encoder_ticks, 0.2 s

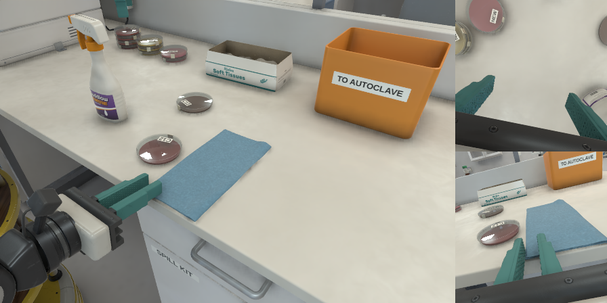R joints 59 58 37 110 -96 -42 12, 678 -199 917, 70 70 -17, 71 -71 0, 21. L joints 8 27 -2 78 -9 74 -8, 633 290 1098, 0 0 -100, 0 -100 0, 110. Camera 750 -605 1286, 13 78 -61, 99 -17 -1
2720,2709,2472,3303,955,1568,2186,21,2142,2350,2027,2934,1951,2891,1961,110

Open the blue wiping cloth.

2720,2708,2473,3304,956,1569,2186,21,2142,2350,2027,2934,1951,2891,1961,110
